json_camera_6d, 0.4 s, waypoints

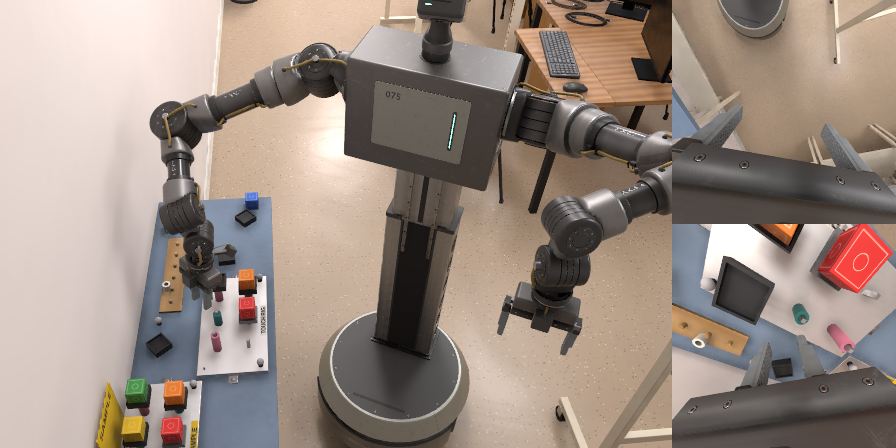R -346 195 1601, -10 78 62, 75 47 -47, 36. L 380 219 1201, -2 72 70, 93 27 -26, 110. Base. Camera 1359, 2 -72 -70
{"right": {"position": [-0.346, 0.195, 1.601], "rotation": [0.654, -0.414, 0.633, 0.749, 0.467, -0.470], "gripper": 0.036}, "left": {"position": [0.380, 0.219, 1.201], "rotation": [0.378, -0.640, 0.669, 0.926, 0.274, -0.260], "gripper": 0.110}, "base": [0.000, 0.000, 0.000]}

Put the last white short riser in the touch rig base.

{"right": {"position": [-0.470, 0.141, 1.700], "rotation": [0.926, -0.249, 0.283, 0.377, 0.647, -0.663], "gripper": 0.036}, "left": {"position": [0.380, 0.219, 1.201], "rotation": [0.378, -0.640, 0.669, 0.926, 0.274, -0.261], "gripper": 0.110}, "base": [0.000, 0.000, 0.000]}
